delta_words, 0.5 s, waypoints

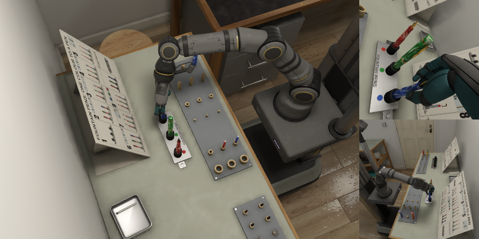R -18 1183 608, 0 100 1, -28 1 -96, 21, tips 13 23 105, 18 56 106, 3 56 105. Base. Camera 2148, 3 90 43, 100 -3 0

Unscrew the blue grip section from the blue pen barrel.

R right 1 down 1 near 1 cw 61 open 1t500500500i500500500m500500500 B500500500
